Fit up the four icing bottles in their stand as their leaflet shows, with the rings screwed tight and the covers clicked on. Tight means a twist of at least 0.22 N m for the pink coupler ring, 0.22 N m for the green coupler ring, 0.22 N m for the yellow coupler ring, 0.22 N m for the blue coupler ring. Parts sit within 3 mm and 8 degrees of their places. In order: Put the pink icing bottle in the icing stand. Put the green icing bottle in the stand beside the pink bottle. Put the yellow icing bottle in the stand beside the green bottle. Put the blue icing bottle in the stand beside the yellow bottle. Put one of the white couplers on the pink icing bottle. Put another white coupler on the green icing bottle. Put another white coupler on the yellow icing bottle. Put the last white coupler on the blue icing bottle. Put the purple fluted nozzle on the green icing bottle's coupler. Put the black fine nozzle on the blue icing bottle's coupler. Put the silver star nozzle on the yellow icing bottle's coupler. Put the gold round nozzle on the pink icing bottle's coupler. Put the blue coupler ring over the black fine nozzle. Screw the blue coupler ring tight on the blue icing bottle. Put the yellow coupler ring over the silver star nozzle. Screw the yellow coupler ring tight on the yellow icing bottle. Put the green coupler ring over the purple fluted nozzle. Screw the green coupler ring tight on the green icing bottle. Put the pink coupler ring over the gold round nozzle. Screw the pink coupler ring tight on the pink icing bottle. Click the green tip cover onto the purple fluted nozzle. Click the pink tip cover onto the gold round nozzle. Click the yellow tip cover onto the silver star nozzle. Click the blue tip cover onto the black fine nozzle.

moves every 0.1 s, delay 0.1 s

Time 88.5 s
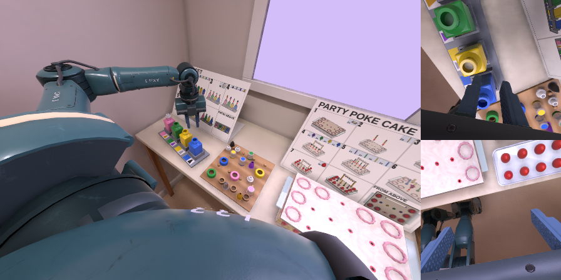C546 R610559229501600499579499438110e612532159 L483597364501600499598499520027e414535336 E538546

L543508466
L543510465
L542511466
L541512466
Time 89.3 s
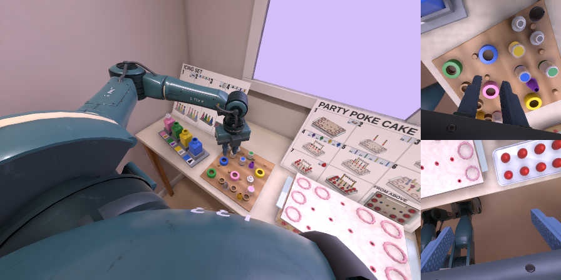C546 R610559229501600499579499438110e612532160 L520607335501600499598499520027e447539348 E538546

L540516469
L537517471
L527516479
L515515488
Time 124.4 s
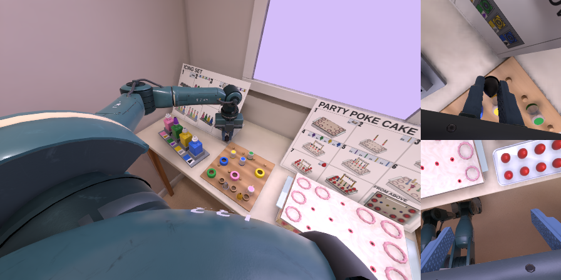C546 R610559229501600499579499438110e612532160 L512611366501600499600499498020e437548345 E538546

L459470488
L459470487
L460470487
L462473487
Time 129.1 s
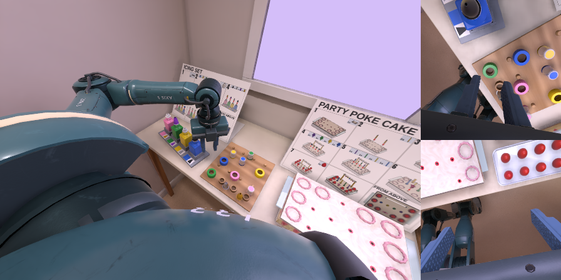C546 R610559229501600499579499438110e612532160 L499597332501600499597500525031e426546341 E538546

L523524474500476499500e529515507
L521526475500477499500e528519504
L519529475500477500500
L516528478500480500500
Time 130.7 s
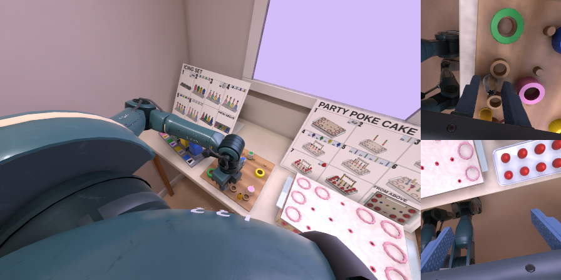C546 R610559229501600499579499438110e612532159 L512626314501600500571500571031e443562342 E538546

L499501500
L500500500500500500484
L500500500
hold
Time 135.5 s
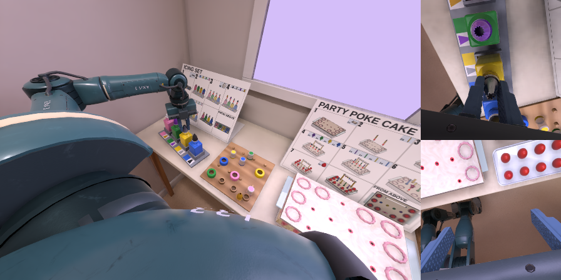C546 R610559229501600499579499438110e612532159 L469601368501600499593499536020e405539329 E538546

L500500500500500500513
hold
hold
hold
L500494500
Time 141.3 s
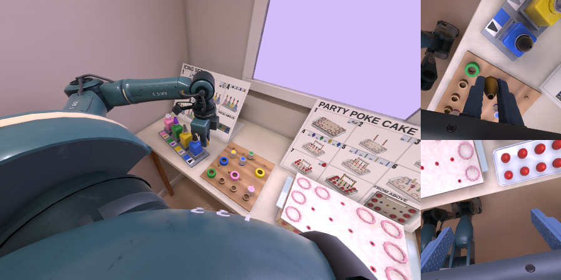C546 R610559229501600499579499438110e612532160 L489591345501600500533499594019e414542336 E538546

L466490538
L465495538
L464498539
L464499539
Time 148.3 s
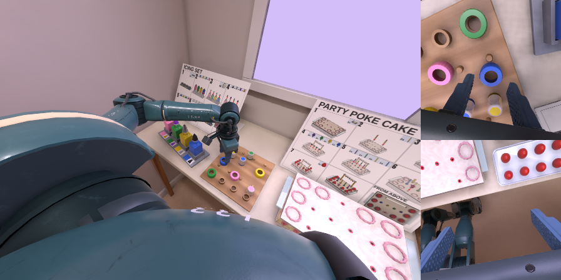C546 R610559229501600499579499438110e612532160 L512617343501600501471500596048e437558342 E538546

L500519501
L500522501
L499520501
L499512501
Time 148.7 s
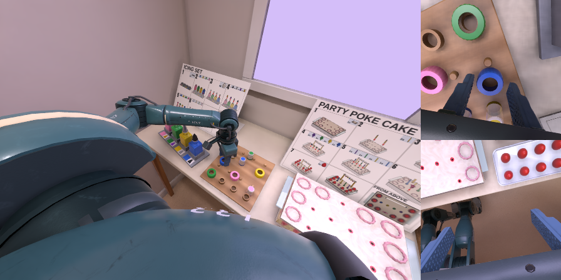C546 R610559229501600499579499438110e612532159 L512626343501600501471500596048e438561341 E538546

L500504500500500500486
hold
L500500500
hold
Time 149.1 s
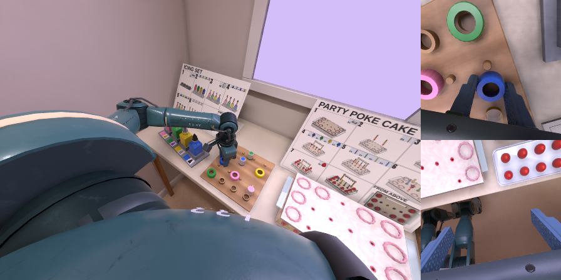C546 R610559229501600499579499438110e612532160 L512627343501600501471500596038e438561341 E538546

L500499500
L500490500500500500496
L500480500500498500500
L495470502500488500500
L489465504500476501500
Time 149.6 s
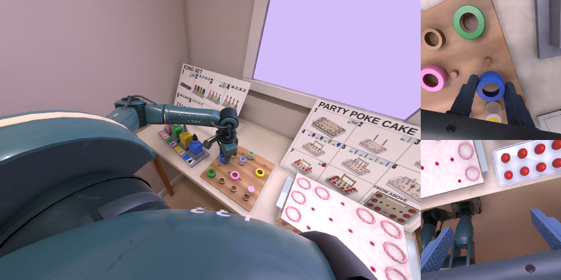C546 R610559229501600499579499438110e612532160 L511619344501600501463500593038e436559342 E538546

L483466506500465501500
L480471507500458500500
L479473507500455500500e479485497
L479473506499454500500
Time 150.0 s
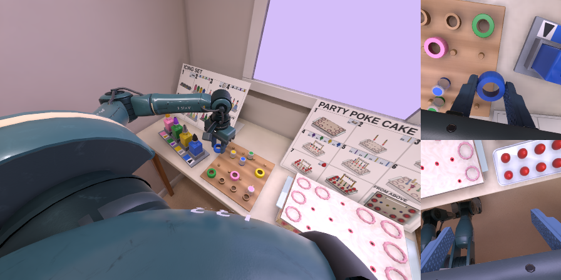C546 R610559229501600499579499438110e612532159 L503605346500600501417499555038e428552341 E538546

L479474507499454500500
L478475508500454501500
L479478507500455501500
L479480507500454500500
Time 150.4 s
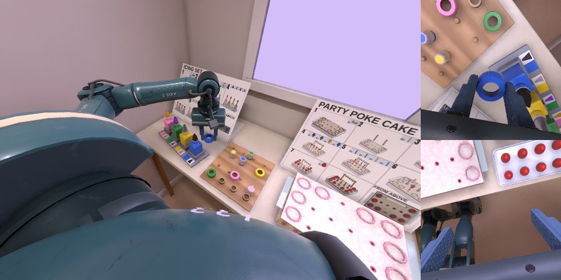C546 R610559229501600499579499438110e612532160 L494594349499600501401499488038e420547338 E538546

L479484507500454500500
L479488507500455500500
L481494507500457500500
L482500507500460500500
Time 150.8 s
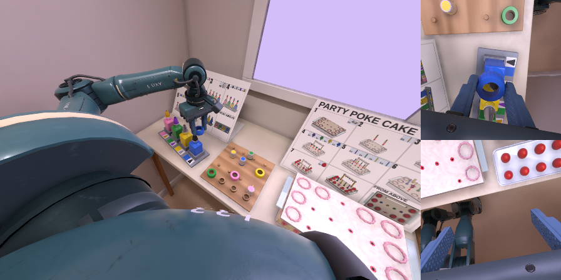C546 R610559229501600499579499438110e612532160 L485589353499600501431500428038e412543334 E538546

L488509505499473500500
L494515503499487500500
L498516502500495500500
L499514500
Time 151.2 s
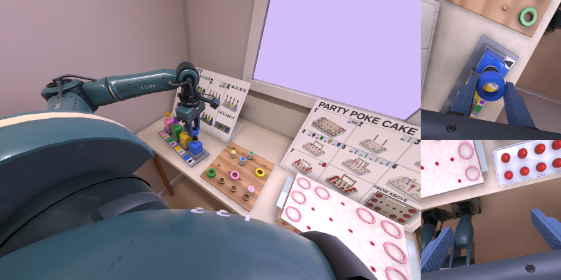C546 R610559229501600499579499438110e612532160 L481594354499600499453499412038e409543332 E538546

L500508499
hold
hold
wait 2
L501501501
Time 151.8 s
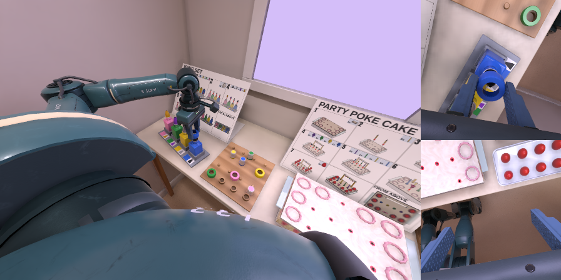C546 R610559229501600499579499438110e612532160 L481596354499600500453499412038e409543332 E538546

L501503500
L501505500
L500505500
L500504500
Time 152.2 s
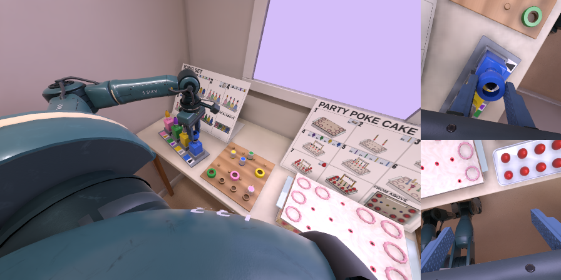C546 R610559229501600499579499438110e612532160 L482598354499600500453499412038e409544332 E538546

L500504500
L500505500500496500500
L500505500500488500500
L500505500500483500500
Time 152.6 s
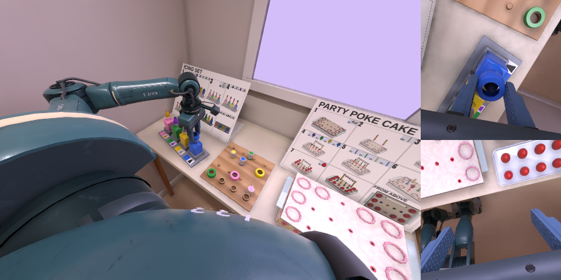C546 R610559229501600499579499438110e612532160 L482600354499600500461499408038e409544332 E538546

L501504500500482500500
L501504500500482500500
L500505500500482500500e502498501
L500505500500487500500
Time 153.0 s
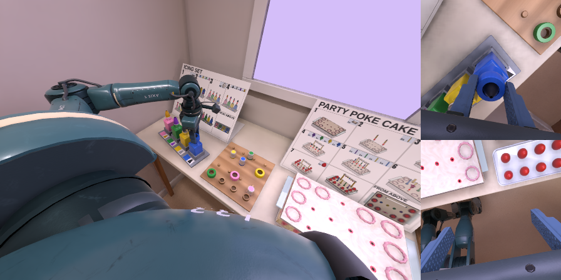C546 R610559229501600499579499438110e612532160 L482601354499600500487500401038e410544332 E538546

L500499500500505500500
hold
hold
hold
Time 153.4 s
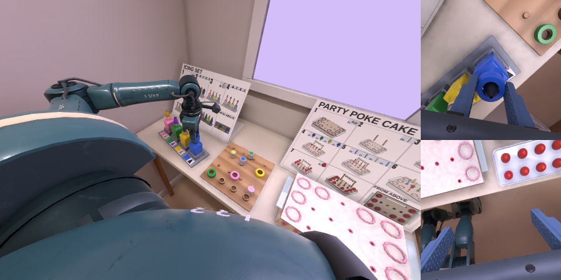C546 R610559229501600499579499438110e612532159 L482601354499600500483500401038e410544332 E538546

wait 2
L499500500500500500505
L498501500
L498501500500508500500
L498502500500525500500
L499502500500539500500
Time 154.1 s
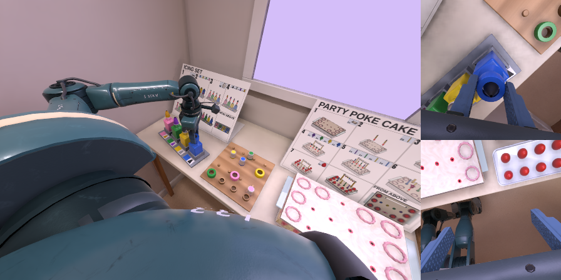C546 R610559229501600499579499438110e612532159 L481601354499600500473500404038e409544332 E538546

L500502500500544500500
L500503499500545500500
L499503499500546500500
L499502499500546501500
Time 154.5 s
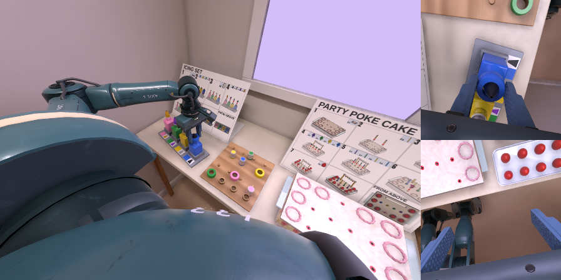C546 R610559229501600499579499438110e612532160 L481602354500600500419500442038e409544332 E538546

L500500500500545501500
L500501500500545500500
L499502500500545500500
L499502500500546500500
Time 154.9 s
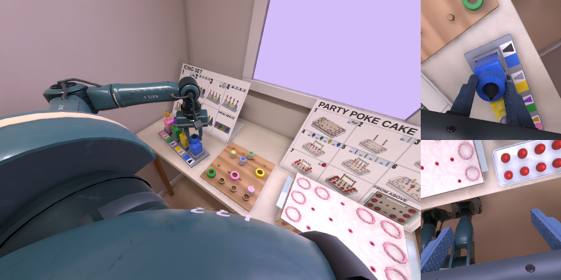C546 R610559229501600499579499438110e612532160 L481602354500600500400500507038e409544332 E538546

L500502500500545500500
L500502500500545500500
L499502500500545500500
L499502500500546500500
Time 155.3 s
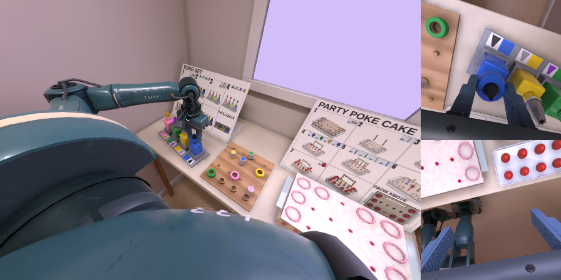C546 R610559229501600499579499438110e612532160 L481603354500600501428499569038e409545332 E538546

L499502500500545500500
L500502500500545500500
L500502500500545500500
L499502500500545500500
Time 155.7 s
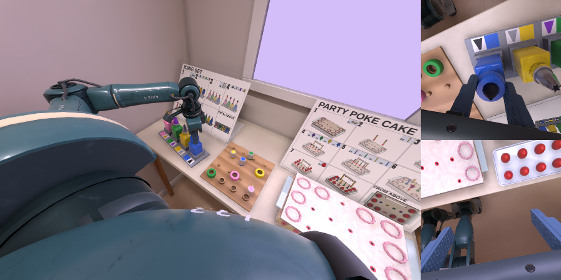C546 R610559229501600499579499438110e612532160 L481603354501600501489499599038e409545332 E538546

L499502500499546500500
L499502500499546501500
L499502500500546501500
L499502500500545500500
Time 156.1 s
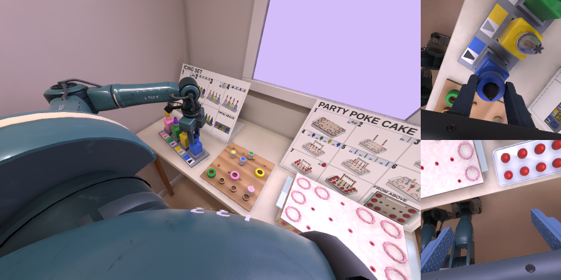C546 R610559229501600499579499438110e612532160 L481603355501600500556499583038e409545332 E538546

L499502500500545500500
L499502500500545501500
L499502500500545501500
L499502500500545500500
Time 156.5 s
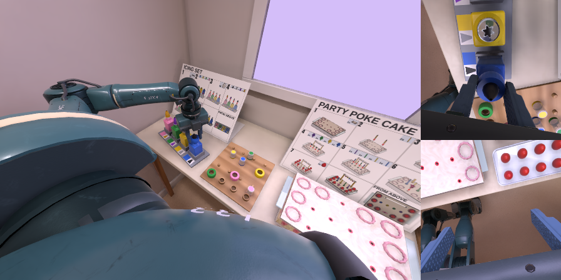C546 R610559229501600499579499438110e612532160 L481603355501600500596499529038e409545332 E538546

L499502500500546500500
L499503500500546501500
L499502500500545501500
L499502500500545501500
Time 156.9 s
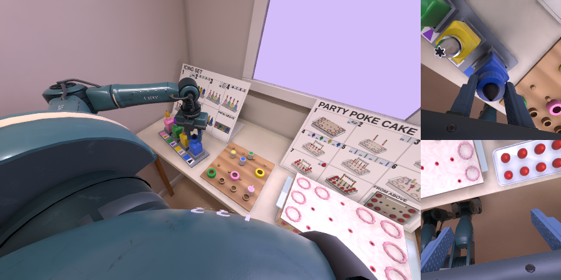C546 R610559229501600499579499438110e612532160 L481603355501600500592499460038e409545332 E538546

L499502500500543501500
L499502500500541501500
L499502500500532500500
L499502500500515500500
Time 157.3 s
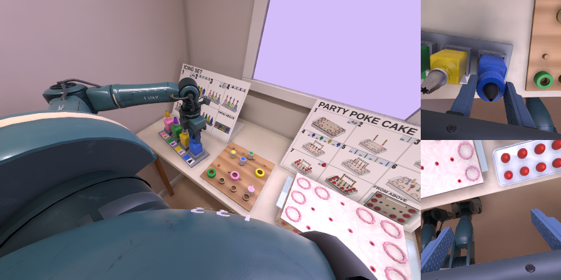C546 R610559229501600499579499438110e612532160 L481603355500600499551499414038e409545332 E538546

L499502500500504501500
hold
hold
L500500500500500500500
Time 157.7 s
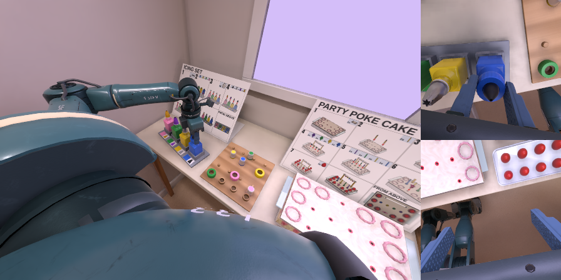C546 R610559229501600499579499438110e612532159 L481603354500600499543499410037e409545332 E538546

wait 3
L500500500500500500515
L500500500500500500509
hold
hold
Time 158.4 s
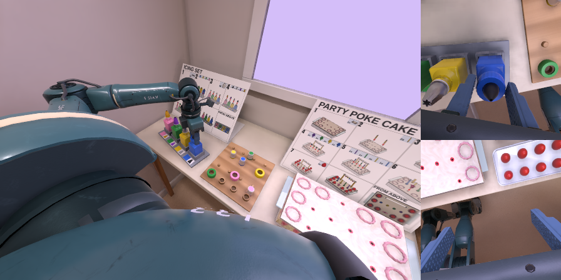C546 R610559229501600499579499438110e612532160 L481603354500600499543499410046e409545332 E538546

L500501500500492500500
L499501500500469500500
L499502500500450500500
L500501500500443500500
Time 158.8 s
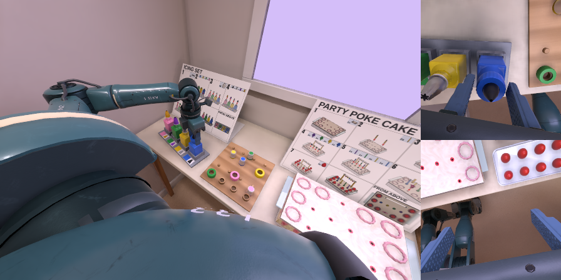C546 R610559229501600499579499438110e612532160 L481603354500600499569499428046e409545332 E538546

L500500500500442500500
L500500500500442500500
L500500500500441500500
L500500500500441500500
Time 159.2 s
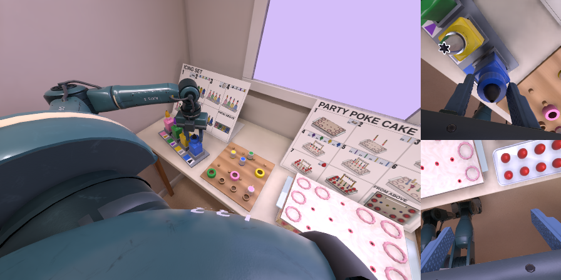C546 R610559229501600499579499438110e612532160 L481604355501600500600499508046e409546332 E538546

L500500500500442500500
L500500500500441500500
L500501500500441500500
L500501499500442500500
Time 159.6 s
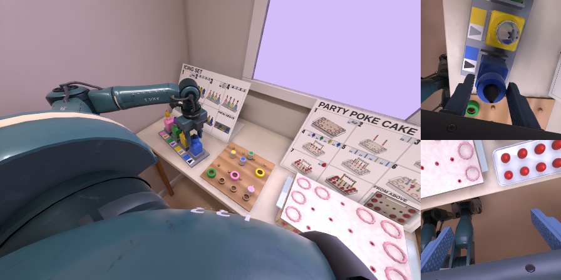C546 R610559229501600499579499438110e612532159 L480604354500600500556500583046e409547332 E538546

L500500499500442500500e499498500
L500500500500442500500
L500500501500441500500
L500500500500441500500
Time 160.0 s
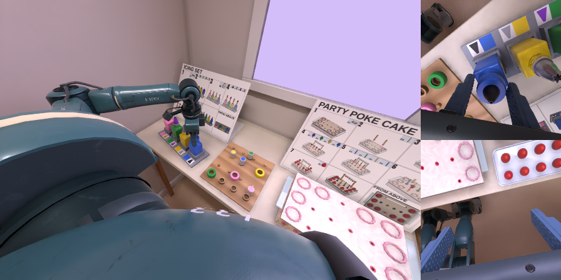C546 R610559229501600499579499438110e612532160 L480604354500600500471500596046e409547332 E538546

L500500500500441500500
L500500500500441500500
L500500500500442500500
L500500500500442500500
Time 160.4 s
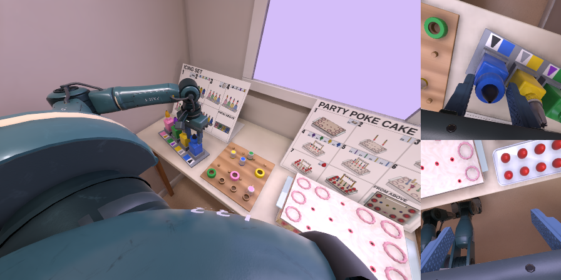C546 R610559229501600499579499438110e612532159 L481604354500600500407500536046e409547332 E538546

L500500500500441500500
L500500500500442500500
L500500500500450501486e500497501
L500499500500472501500
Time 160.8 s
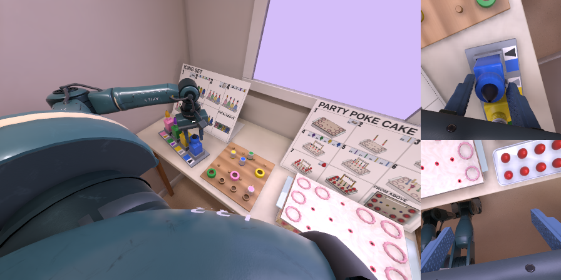C546 R610559229501600499579499438110e612532160 L481604354500600500412500452046e409547331 E538546

L500499501500491500500
hold
L500500500500508500500
L500500500500530500500
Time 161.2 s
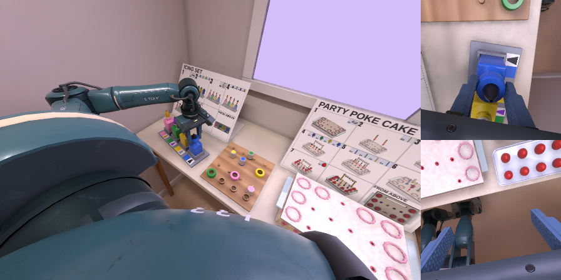C546 R610559229501600499579499438110e612532160 L481603354499600500421499439038e409546332 E538546

L500500500500550500500
L500500500500557500500
L500500500500558500500
L500500499500558500500
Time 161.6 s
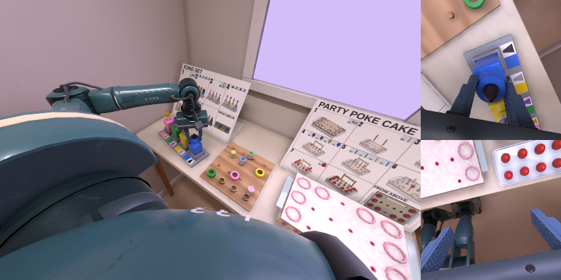C546 R610559229501600499579499438110e612532160 L481603354499600500400499508038e409547332 E538546

L500500499500559500500
L499500500500559500500
L499500500499559500500
L500500500499559500500
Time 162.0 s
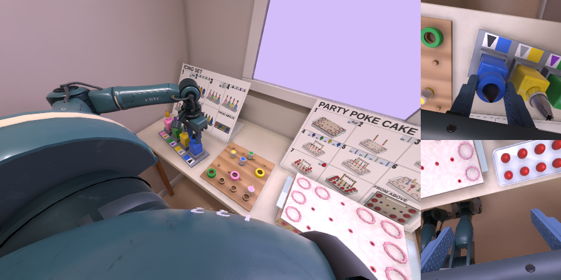C546 R610559229501600499579499438110e612532160 L481604354500600501445499583038e409546332 E538546

L500500499500558500500
L500500499500559500500
L500500499499559500500
L500500499499559501500
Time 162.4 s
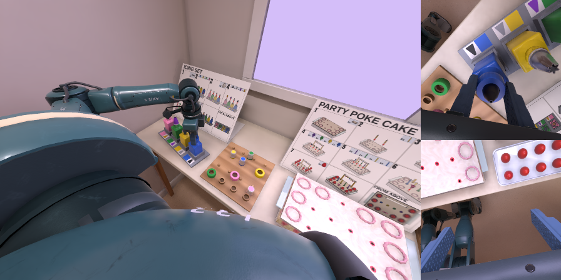C546 R610559229501600499579499438110e612532159 L481604354501600501530499595038e409546332 E538546

L500500499499559501500
L500500499499559500500
L500500499500558500500e499496500
L499500500500558501500
